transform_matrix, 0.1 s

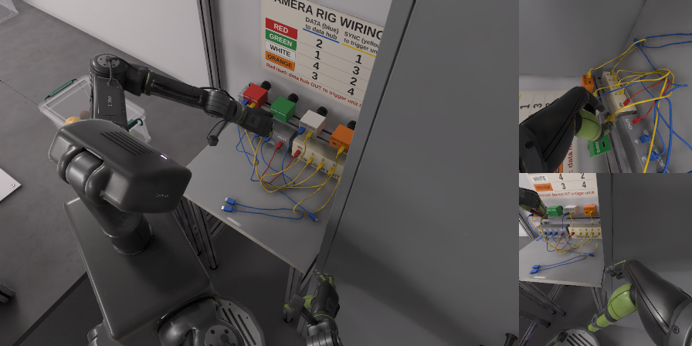R 312 -144 136, -14 61 -78, 98 22 0, 96, tips 15 -12 123, 21 106 124, 4 106 125, -13 107 122, -28 104 102. L 502 326 184, 52 31 -79, -49 87 1, 0, tips 15 -36 124, 17 -56 126, 6 -45 63, -10 -43 56, -22 -42 51. Base. Camera 61 -356 1085, 30 50 -81, 85 -53 -1
right matrix: -0.166 0.976 -0.139 0.312 0.761 0.217 0.612 -0.144 0.627 -0.004 -0.779 0.136; gripper: 0.096; thumb: 0.015 -0.012 0.123; index: 0.021 0.106 0.124; middle: 0.004 0.106 0.125; ring: -0.013 0.107 0.122; little: -0.028 0.104 0.102
left matrix: -0.695 -0.492 0.525 0.502 -0.385 0.871 0.306 0.326 -0.608 0.011 -0.794 0.184; gripper: 0.000; thumb: 0.015 -0.036 0.124; index: 0.017 -0.056 0.126; middle: 0.006 -0.045 0.063; ring: -0.010 -0.043 0.056; little: -0.022 -0.042 0.051
base: 0.000 0.000 0.000

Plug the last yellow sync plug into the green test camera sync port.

right matrix: -0.166 0.976 -0.139 0.312 0.761 0.217 0.611 -0.144 0.627 -0.004 -0.779 0.135
left matrix: -0.724 -0.408 0.556 0.532 -0.322 0.913 0.250 0.337 -0.610 0.001 -0.793 0.182; thumb: 0.018 -0.060 0.114; index: 0.021 -0.031 0.114; middle: 0.006 -0.044 0.063; little: -0.021 -0.042 0.051
